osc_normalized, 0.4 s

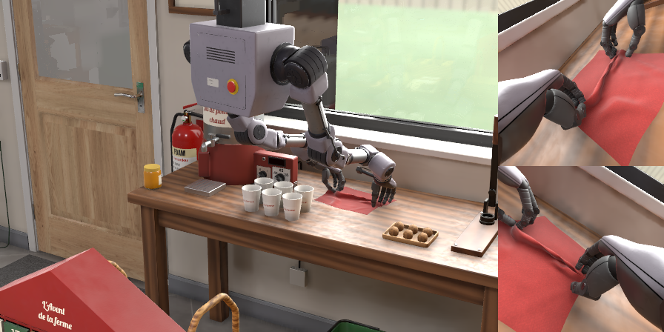R 593 -108 816, -1 20 -98, 95 32 6, 25, tips 16 26 124, 22 67 125, 5 67 125, -13 67 122, -32 68 109. L 569 76 815, -4 -19 -98, -89 45 -5, 2, tips 18 -49 115, 22 -62 122, 5 -71 123, -14 -78 122, -34 -76 109. Base. Camera -1612 -1636 1850, 67 67 -32, 70 -71 -1

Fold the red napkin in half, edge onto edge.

[0.000, 0.000, 0.000, 0.000, 0.000, 0.000, 0.49, -0.007, 0.002, 0.000, 0.000, 0.000, 0.000, 0.000, 0.000, 0.000, 0.000, 0.000, 0.000, 0.000, 0.000, 0.000, -0.024, 0.006, -0.001, 0.005, -0.016, -0.001, 0.57, -0.009, 0.126, 0.038, 0.001, -0.049, 0.015, 0.000, -0.006, 0.007, -0.001, 0.016, 0.000, 0.009, 0.022, 0.000, 0.000, 0.000, 0.000]
